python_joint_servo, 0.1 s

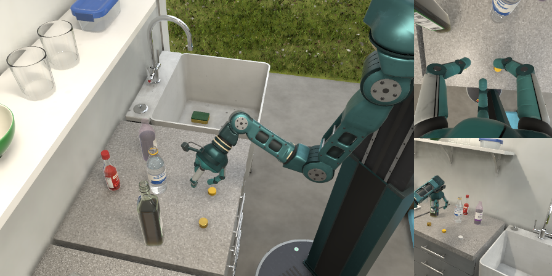R joints 53 8 109 41 -85 109, 403 -293 159, 25 -23 -94, -92 -36 -15, 49, tips 0 -35 153, 27 16 153, -27 16 153. Torso joints 845. Camera 798 384 1120, -37 -60 -71, -85 53 -1
arm.servo_j([0.921, 0.146, 1.900, 0.717, -1.476, 1.901])
arm.gripper.move(0.049)
arm.move_thumb(0.000, -0.035, 0.153)
arm.move_index(0.027, 0.016, 0.153)
arm.move_middle(-0.027, 0.016, 0.153)
torso.move(0.845)

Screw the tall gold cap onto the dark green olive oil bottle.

arm.servo_j([0.841, 0.180, 1.811, 0.712, -1.531, 1.911])
arm.gripper.move(0.040)
arm.move_thumb(0.000, -0.033, 0.153)
arm.move_index(0.026, 0.015, 0.153)
arm.move_middle(-0.026, 0.016, 0.153)
